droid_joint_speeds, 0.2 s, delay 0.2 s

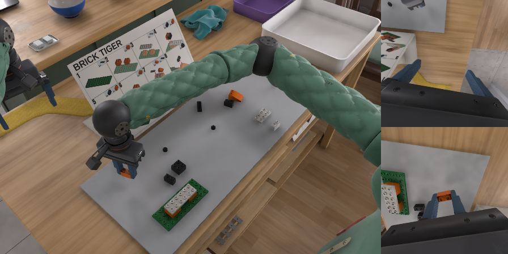R joints 93 7 -84 98 -87 95 -27, 648 233 75, 0 0 -100, 88 48 0, 30. L joints 97 49 -70 89 94 -115 41, 820 367 266, 0 0 -100, 0 100 0, 110. Torso joints 461. Camera 126 427 829, 52 -42 -74, -64 -76 -2

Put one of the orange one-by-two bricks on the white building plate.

[0.04, 0.06, 0.04, 0.40, 0.08, 0.00, 0.79, 0.84, 0.00, 0.00, 0.00, 0.00, 0.00, 0.00, 0.00, 0.00, 0.000]
